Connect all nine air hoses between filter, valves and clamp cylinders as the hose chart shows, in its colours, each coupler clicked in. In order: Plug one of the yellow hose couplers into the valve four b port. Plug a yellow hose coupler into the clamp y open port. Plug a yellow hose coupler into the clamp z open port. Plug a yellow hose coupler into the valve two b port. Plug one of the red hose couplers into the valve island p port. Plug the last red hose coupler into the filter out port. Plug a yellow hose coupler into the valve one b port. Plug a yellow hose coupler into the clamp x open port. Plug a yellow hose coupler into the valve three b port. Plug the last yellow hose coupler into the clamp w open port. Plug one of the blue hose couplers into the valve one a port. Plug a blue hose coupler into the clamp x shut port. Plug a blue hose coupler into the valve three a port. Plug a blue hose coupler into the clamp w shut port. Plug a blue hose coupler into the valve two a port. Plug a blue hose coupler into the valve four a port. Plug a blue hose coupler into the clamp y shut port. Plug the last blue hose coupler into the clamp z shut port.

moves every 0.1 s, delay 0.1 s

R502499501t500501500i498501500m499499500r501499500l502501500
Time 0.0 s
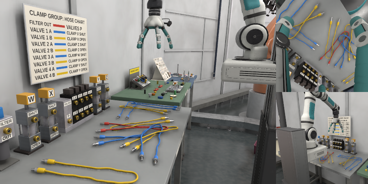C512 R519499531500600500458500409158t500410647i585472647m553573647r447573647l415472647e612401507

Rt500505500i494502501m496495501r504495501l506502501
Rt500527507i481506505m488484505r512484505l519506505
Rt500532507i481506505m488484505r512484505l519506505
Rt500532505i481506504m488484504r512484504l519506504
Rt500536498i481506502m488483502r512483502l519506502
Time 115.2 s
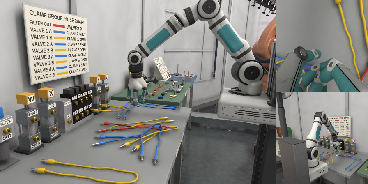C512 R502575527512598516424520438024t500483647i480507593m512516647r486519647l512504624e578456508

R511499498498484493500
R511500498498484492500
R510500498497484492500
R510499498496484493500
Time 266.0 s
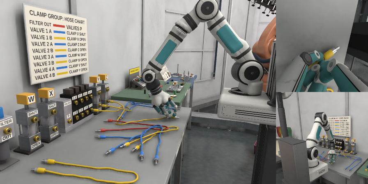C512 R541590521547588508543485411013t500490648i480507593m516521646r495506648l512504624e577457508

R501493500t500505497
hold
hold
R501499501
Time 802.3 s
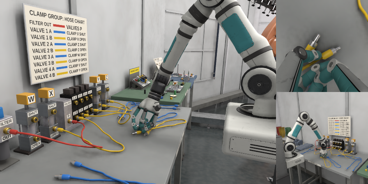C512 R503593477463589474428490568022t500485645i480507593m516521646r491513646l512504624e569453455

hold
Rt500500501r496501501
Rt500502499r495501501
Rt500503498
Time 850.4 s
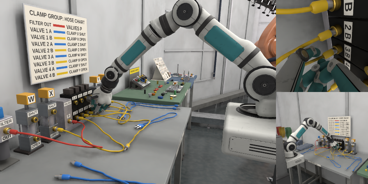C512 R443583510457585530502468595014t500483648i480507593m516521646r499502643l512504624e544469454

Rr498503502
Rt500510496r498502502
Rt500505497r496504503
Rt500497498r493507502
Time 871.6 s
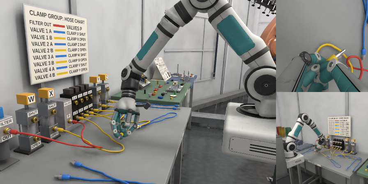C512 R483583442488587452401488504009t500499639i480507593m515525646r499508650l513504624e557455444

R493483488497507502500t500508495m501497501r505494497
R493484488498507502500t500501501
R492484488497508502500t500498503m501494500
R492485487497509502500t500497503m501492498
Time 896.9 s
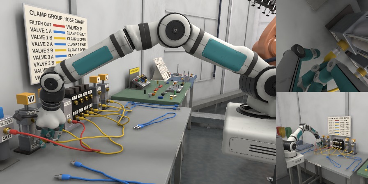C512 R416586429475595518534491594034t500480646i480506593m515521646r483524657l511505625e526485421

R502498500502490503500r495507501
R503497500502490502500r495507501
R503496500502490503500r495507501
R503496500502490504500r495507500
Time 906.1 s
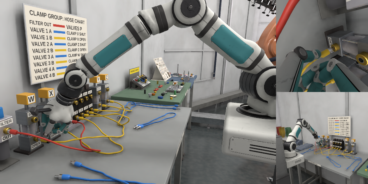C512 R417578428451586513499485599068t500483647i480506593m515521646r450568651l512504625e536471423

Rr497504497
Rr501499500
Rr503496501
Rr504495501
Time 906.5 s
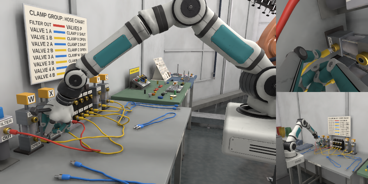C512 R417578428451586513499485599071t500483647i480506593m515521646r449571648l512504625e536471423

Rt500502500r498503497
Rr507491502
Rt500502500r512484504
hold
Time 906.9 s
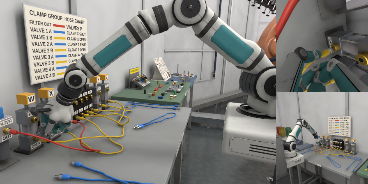C512 R417578428451586513499485599067t500485647i480506593m515521646r451568648l512504625e536471423

Rr512483502
Rr512483501
Rr512483500
Rr511484498
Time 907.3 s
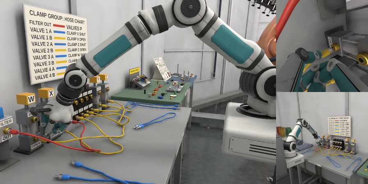C512 R417578428451586513499485599047t500486647i480506593m515521646r468544653l512504625e536471423

Rr511485498
Rr510487497
Rr509488498
Rr508489497
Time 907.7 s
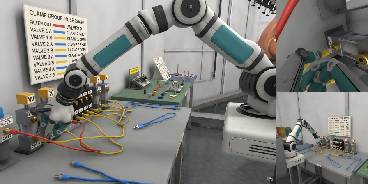C512 R417578428451586513499485599032t500486647i480506593m515521646r481526650l512504625e536471423

Rr508489497
Rr506492497
hold
hold
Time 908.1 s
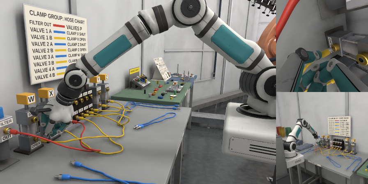C512 R417578428451586513499485599023t500486647i480506593m515521646r489515647l512504625e536471423

hold
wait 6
R501501502501499500500
R501503503
R502504503
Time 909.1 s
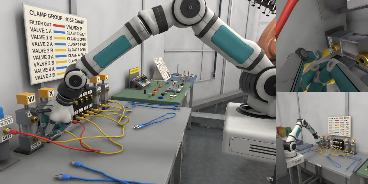C512 R417578429451586513498484599022t500486647i480506593m515521646r490514647l512504625e535472423

R502504503
R501505503
R501504502
R501503500
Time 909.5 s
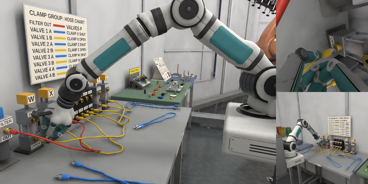C512 R417581430451586513498484599022t500486647i480506593m515521646r490514647l512504625e534473423

R502503500
R501503500
R501503501
hold
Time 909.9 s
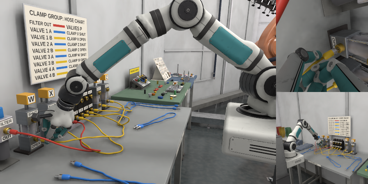C512 R417583430451586513498484599022t500486647i480506593m515521646r490514647l512504625e534474423

hold
hold
Rt500506500r505493499
hold
Rr505493499
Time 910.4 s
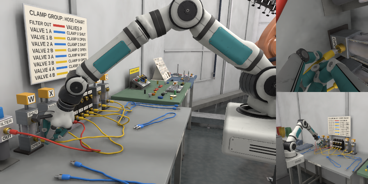C512 R417583430451586513498484599016t500490647i480506593m515521646r493510646l512504625e534474423

Rr503495499
hold
hold
Rt500503498
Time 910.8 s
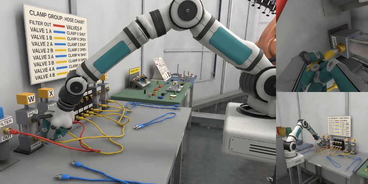C512 R417583430451586513498484599015t500489648i480506593m515521646r494507647l512504625e534474423

Rt500504498
Rt500505497
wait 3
R499499501
R498499501
R497498501500500500500
R496498501
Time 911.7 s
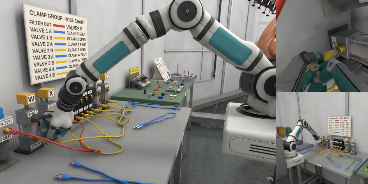C512 R417583430452587513498484599014t500490647i480506593m515521646r494507647l512504625e533475423

R496498502
R496498502
R496498502t500505497
Rt500510493
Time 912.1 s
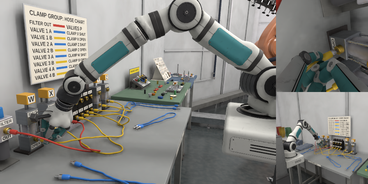C512 R416583430452587513497484599015t500490647i480506593m515521646r492506647l512504625e533475423

Rt500512492
Rt500514491
Rt500516489
R498498502t500517489
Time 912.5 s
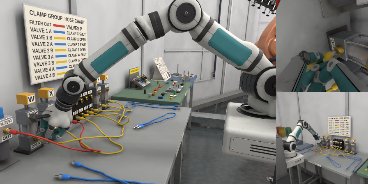C512 R415583430452587513497484599014t500491646i480506593m515521646r491506647l512504625e532476423

R497498503
R496498504t500513491
R494498504t500510493
R493498504t500507495r508498497
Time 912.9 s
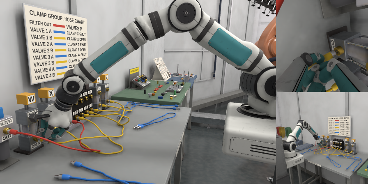C512 R415583429452587513497484599013t500494644i480506593m515521646r490507648l512504625e532476423

R493499505t500505496r514496494
R494499505t500503497r519495492
R494499504t500503497r519495492
Rt500504496r519495491
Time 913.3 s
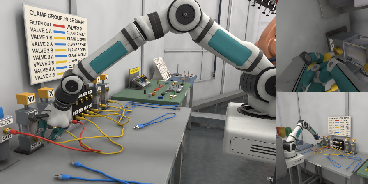C512 R415583430453587513497484599014t500493645i480506593m515521646r489506647l512504625e532476423

Rt500507495r520494491
Rt500511493r520494490
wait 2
R494498503
hold
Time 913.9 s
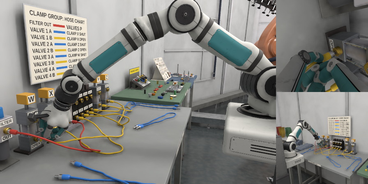C512 R414583430453587513497484599014t500492644i480506593m515521646r490505647l512504625e532477423

R494499503
R494499503
hold
hold
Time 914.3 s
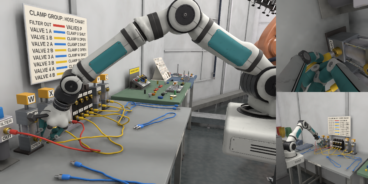C512 R414583430453587513497484599014t500492644i480506593m515521646r490505647l512504625e531477423

hold
R493499503
R492498503
R491498504
R491499504
R493499503
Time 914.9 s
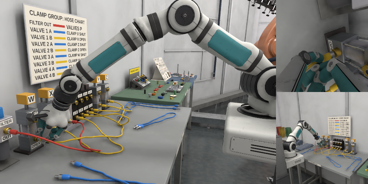C512 R413583430453587513497484599014t500492644i480506593m515521646r490505647l512504625e531478423

Rt500511493r512499497
Rt500513491r517499494
Rt500515490r519496492
Rt500517489r520494490
Rt500518487
R493499504t500519487r520493489
R492499505
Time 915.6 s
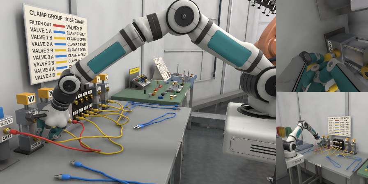C512 R413583429453587513497484599013t500495644i480506593m515521646r490507647l512504625e531478423

hold
R491499506
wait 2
R493499506
R494499505
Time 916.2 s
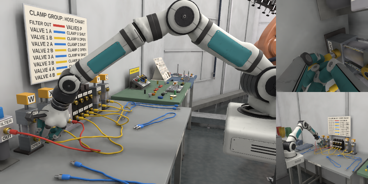C512 R413583429453587513497484599013t500495644i480506593m515521646r490508647l512504625e531478423

R496500505
R497500505
R499500504
R500500504
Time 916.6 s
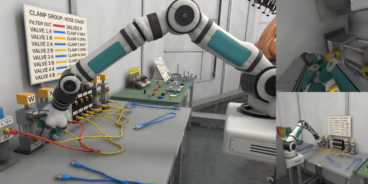C512 R413583429452587513497484599013t500496644i480506593m515521646r490508648l512504625e531477423

R501500503
R502500503t500501498r511494496
R503500502t500498499r513494495
R503500502t500495500r514494494
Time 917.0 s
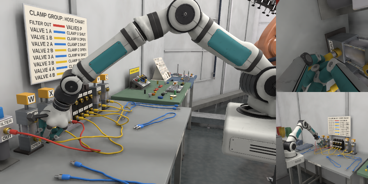C512 R414583430452587513497484599012t500495643i480506593m515521646r492508648l512504625e532476423

Rt500498499r516492491
Rt500502497r517491489
Rt500508493r516491489
Rt500513490
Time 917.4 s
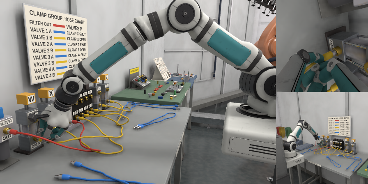C512 R414583430452587513498484599011t500493642i480506593m515521646r496507647l512504625e532476423

Rt500518487
R503498500t500522484r514490489
R504498500t500523483r513489489
R504499500t500520485r512487489
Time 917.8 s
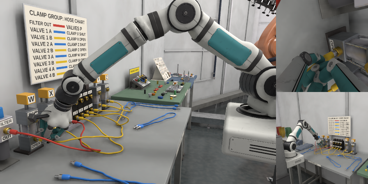C512 R415583429451586513498484599010t500497641i480506593m515521646r496509647l512504625e532476423

Rt500516488r510486489
Rt500512491r508484489
Rt500507494r505482489
Rt500496503r501492495
Rt500485504r494498499
Rr490503501
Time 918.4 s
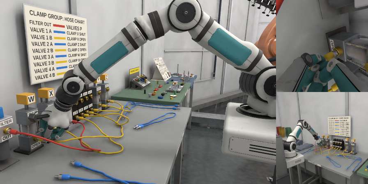C512 R415583429451586513498484599012t500495644i480506593m515521646r495509646l512504625e533475423

Rt500485503r492505500
Rt500497500r497504501
Rt500503498r502502500
Rt500506497
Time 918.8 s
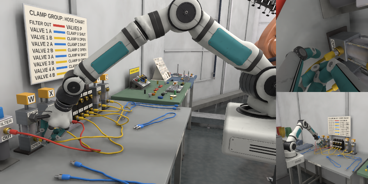C512 R415583429452587513498484599023t500484646i480506593m515521646r489514647l512504625e533475423

Rt500502499
Rt500497503
Rt500497503
hold
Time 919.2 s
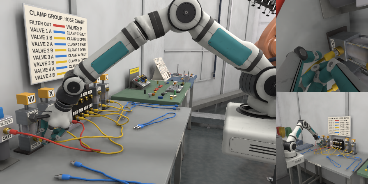C512 R415583429452587513498484599023t500484647i480506593m515521646r491514647l512504625e533475423

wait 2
R501497500
R502495500
R502492500
R503490500
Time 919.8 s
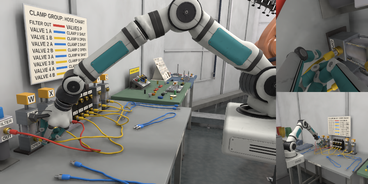C512 R415582429452587513498484599023t500484647i480506593m515521646r491514647l512504625e533474423

R503489500
R503488500
R504486499
R506484498
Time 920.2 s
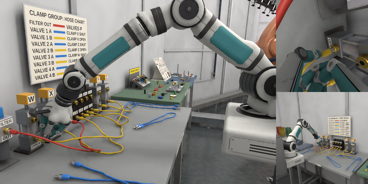C512 R416578429452587513498484599023t500484647i480506593m515521646r491514647l512504625e535472423

R509483498
R510482498
R511481497
R512481496
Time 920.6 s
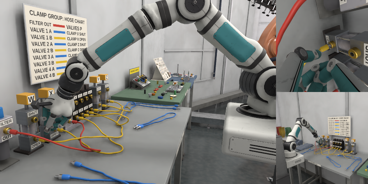C512 R419570428451586513498484599023t500484647i480506593m515521646r491514647l512504625e540466422

R515484494499502499500
R518489491498505499500
R522493487498507499500
R526496485497509499500
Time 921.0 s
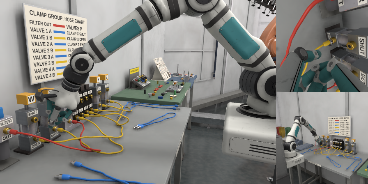C512 R426565424453587514502486599023t500484647i480506593m515521646r491514647l512504625e546461420

R528498484497509499500
R527499484497509499500
R527502484497508499500
R526506485498505499500
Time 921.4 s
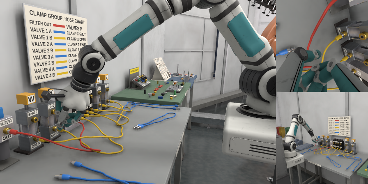C512 R438564417456588516516490598023t500484647i480506593m515521646r491514647l512504625e553456417

R526511485499503499500
R525514485
R522516486
R519515489
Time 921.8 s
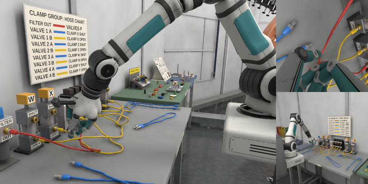C512 R447569411457589517520491598023t500484647i480506593m515521646r491514647l512504625e556454415

R514515492
R509515496
R505515498
R503515499
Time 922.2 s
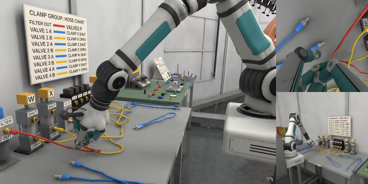C512 R453576407457589517520491598023t500484647i480506593m515521646r491514647l512504625e556454413

R502515500
R502514500
R503514500
R503512500
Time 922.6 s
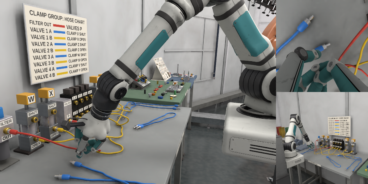C512 R454584406458589517520491598023t500484647i480506593m515521646r491514647l512504625e551458412

R502508500
R502505500
R501502501
hold
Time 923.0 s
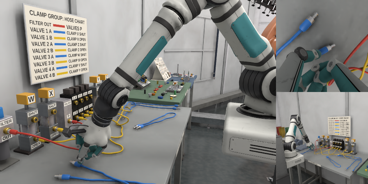C512 R454588406458589517519491598023t500484647i480506593m515521646r491514647l512504625e550459412

hold
hold
R501500499
R501501498
R500503497500501500500
